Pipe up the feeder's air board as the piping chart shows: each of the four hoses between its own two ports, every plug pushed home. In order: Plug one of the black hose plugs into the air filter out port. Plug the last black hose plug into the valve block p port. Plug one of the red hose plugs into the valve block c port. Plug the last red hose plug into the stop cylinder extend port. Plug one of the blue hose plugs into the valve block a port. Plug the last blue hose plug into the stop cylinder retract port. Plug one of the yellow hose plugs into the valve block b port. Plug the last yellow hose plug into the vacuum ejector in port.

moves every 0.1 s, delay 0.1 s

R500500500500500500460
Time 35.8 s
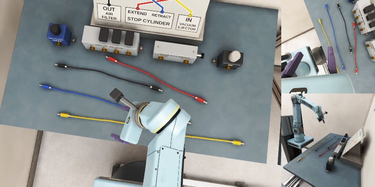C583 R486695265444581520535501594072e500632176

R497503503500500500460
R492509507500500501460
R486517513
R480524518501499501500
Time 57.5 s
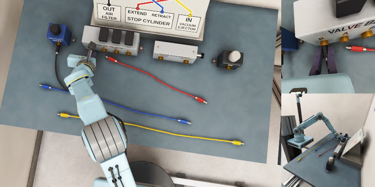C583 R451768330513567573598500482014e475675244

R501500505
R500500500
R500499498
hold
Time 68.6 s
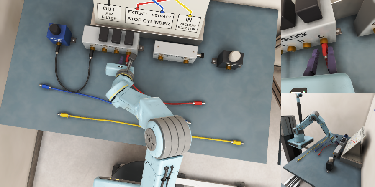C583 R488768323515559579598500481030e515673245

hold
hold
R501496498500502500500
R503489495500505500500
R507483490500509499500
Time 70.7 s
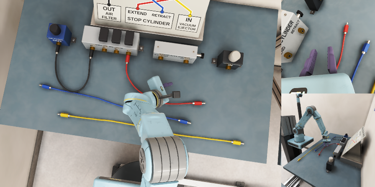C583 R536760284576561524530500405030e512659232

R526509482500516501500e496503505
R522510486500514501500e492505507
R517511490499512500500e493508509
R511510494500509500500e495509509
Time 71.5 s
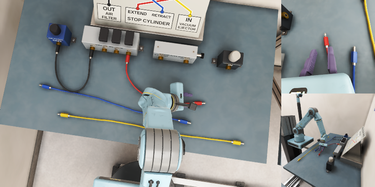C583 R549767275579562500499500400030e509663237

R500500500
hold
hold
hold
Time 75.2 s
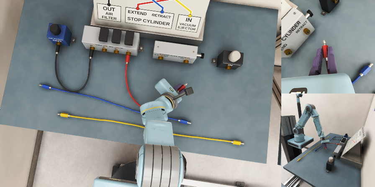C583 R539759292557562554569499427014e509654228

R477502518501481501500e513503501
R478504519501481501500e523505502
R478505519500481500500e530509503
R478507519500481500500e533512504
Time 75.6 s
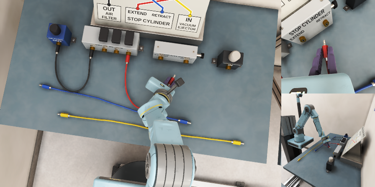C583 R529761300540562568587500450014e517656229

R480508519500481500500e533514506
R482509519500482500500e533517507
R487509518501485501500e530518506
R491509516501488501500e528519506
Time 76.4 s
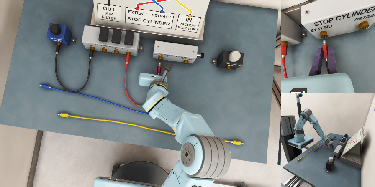C583 R520768312513562578599500484014e537668233

hold
hold
R500500500
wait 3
R501501503499500501500
R502501506
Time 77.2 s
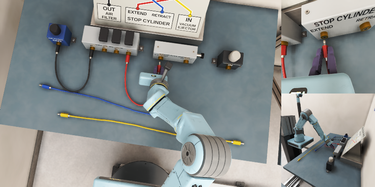C583 R520768313513562578599500484014e537668233

R502501506499500500500
R501500504
R500500505
R501500507
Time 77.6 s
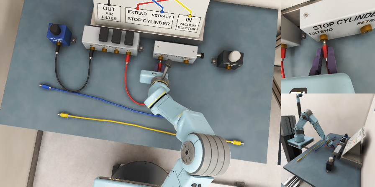C583 R521768315513563577599500484014e537669234

R501500509
R502500511
R502500512
R502500513
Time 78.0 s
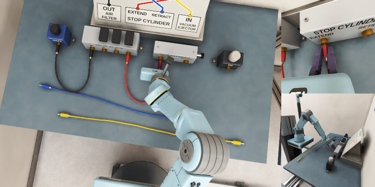C583 R521768317512563576599500484014e536669235

R502501513
R501500510
hold
hold
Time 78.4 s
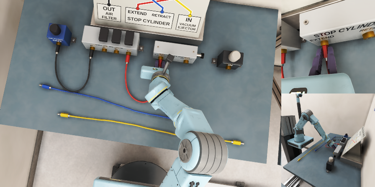C583 R521768318512564576599500484014e536670235

R501500504
R500500499
R500500498
hold
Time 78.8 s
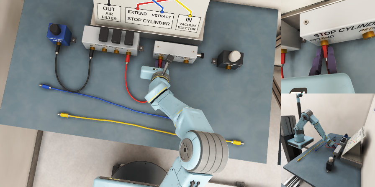C583 R521768318513563577599500484014e536670235

hold
R499500498500500500516
hold
hold
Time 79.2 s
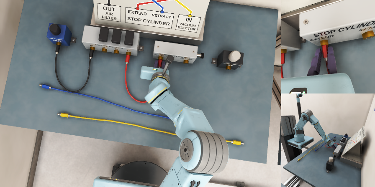C583 R521768318513563577599500484028e536670235

R499500499
R499496498500498500500
R498489496500496500500
R492483494500492500500
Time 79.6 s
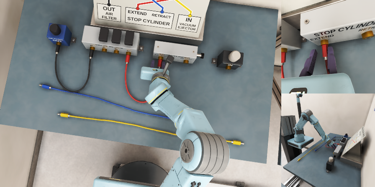C583 R521766317511563577599500486030e537668233

R483481492500487500500
R475484491501484500500
R465488490501482500500
R457493490500482500500
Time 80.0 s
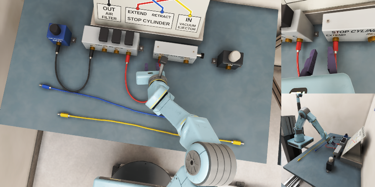C583 R510759314493562578600500509030e539664228

R453497491500482501500
R450500491501481501500
R448501490501481500500
R447501490501482500500e490506511
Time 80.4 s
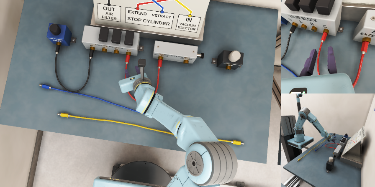C583 R489759310472562574593500536030e539666230

R445501490500482501500
R447501490500482501500
R447501489500482501500
R447501489501483500500
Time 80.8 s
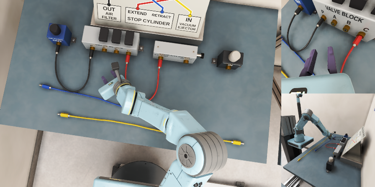C583 R464759306452561563580500560030e534670236

R447501490501483500500
R447501490500483501500
R447502489500483501500
R447503490500483501500
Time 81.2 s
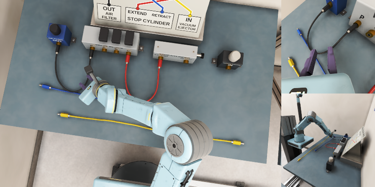C583 R441760302438560550562500578030e526675243

R447504490500482501500
R451506491501483501500
R455508492501484501500
R463509494500486500500
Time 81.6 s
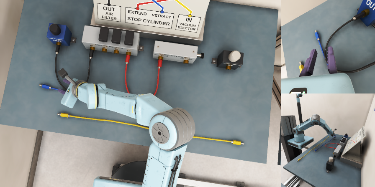C583 R419763298426559533540500591030e517684252

R473509496500488500500
R482509498500491501500
R491508500500495501500
R496505500500497500500
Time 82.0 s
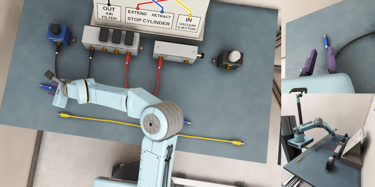C583 R410767297422559522527500596030e513692256

R498502499
R499501500
hold
hold
hold
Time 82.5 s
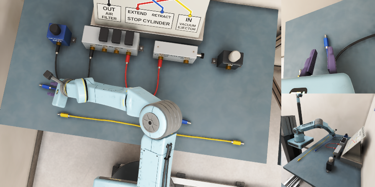C583 R410768297422559521526500596030e512693257

R494504502
R487508504500499500500
R484512505
R485513505
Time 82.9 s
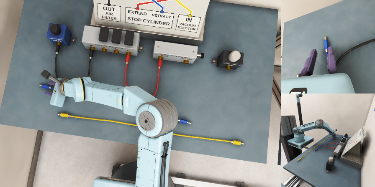C583 R405771298422559520525500597030e508696259

R488513503
R491511503
R495507502
R497505501
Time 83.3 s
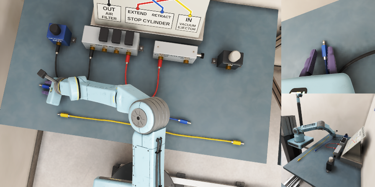C583 R401776300422559520525500597030e504701260

hold
R499501500
hold
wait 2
R500500500500500500470
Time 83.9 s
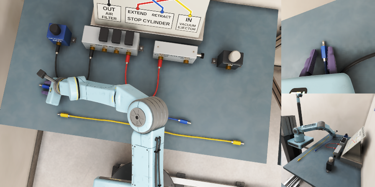C583 R401776300422559520525500597030e503701261

hold
hold
hold
hold
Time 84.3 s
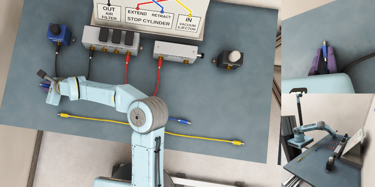C583 R401776300422559520525500597015e503701261

hold
R501498497500502500500
R501493492500504500500
R503488489500508500500
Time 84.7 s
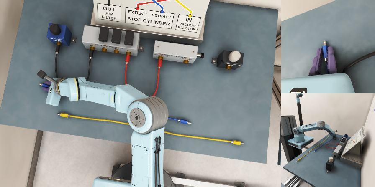C583 R401775298423559523528500596014e503698260

R508485489500512500500e493466486
R514483492500515500500e493462483
R519482498500517500500
R524484504500518500500
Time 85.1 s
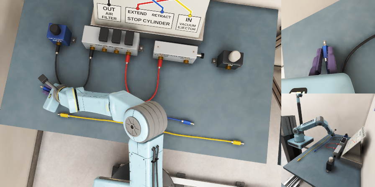C583 R406768295429559539548500588014e501684253

R526486508500518500500
R528489511500518499500
R529490512500518499500
R529491512500518500500
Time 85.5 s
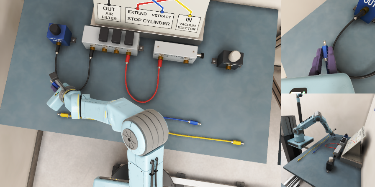C583 R418762299442559556570500572014e500673246

R530494513500518500500
R530496514500519500500e492486489
R530498513500519500500
R530500513500518499500
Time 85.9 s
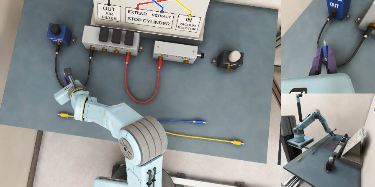C583 R432760305460559570587500549014e498667242

R531502514499518499500
R531503513500518500500
R532505513500518500500
R531507513500518500500
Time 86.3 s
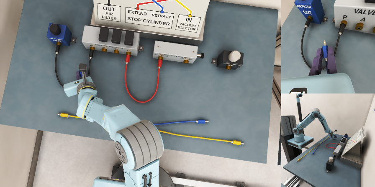C583 R446761311480559578597500524014e496666241

R529507514500518500500
R527508514500517500500
R524509514500516499500
R518509513500513499500
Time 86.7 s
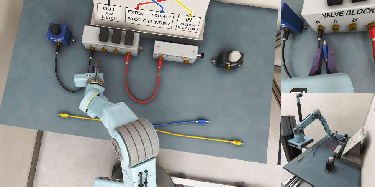C583 R458764317501559581600500499014e494668242

R513509512500511500500
R509508510500509500500
R504505507500506500500
R502503505500503500500
